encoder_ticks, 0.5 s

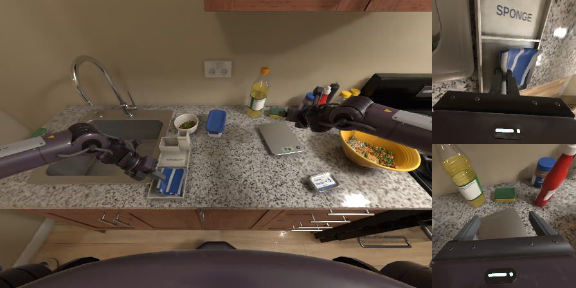R joints 112 68 -122 108 -33 -33 -56, 642 -344 167, 81 -12 -57, -14 -99 0, 100. L joints 105 74 -124 116 -52 17 -47, 402 224 36, 0 -48 -88, 1 -88 48, 8. Torso joints 779. Base. Head 0 50. Camera 132 0 576, 64 0 -77, 0 -100 0
3323,2826,658,3274,1669,1671,1409,100,3247,2887,640,3369,1457,2243,1512,8,779,0,0,2048,2048,2617

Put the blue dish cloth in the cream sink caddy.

3323,2826,657,3274,1669,1671,1409,100,3238,2895,635,3358,1471,2252,1492,8,779,0,0,2048,2048,2617
